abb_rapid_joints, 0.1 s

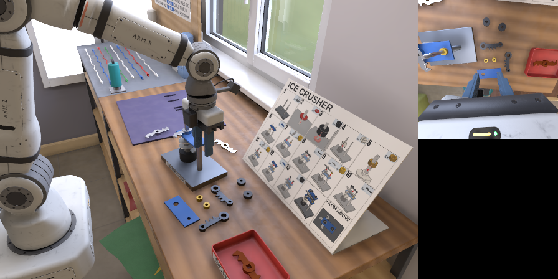R joints 8 7 111 1 62 -22, 487 -56 186, 1 1 -100, 25 -97 0, 38. Torso joints 405. Camera 266 -694 643, 29 79 -54, 94 -35 0
MoveAbsJ [7.8,6.6,111.1,0.6,61.7,-22.2], vmax, fine, tool0;
g_MoveTo 37.6;
Set_torso [405.0];

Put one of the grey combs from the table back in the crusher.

MoveAbsJ [11.9,9.9,114.3,0.1,55.3,-26.2], vmax, fine, tool0;
g_MoveTo 47.6;
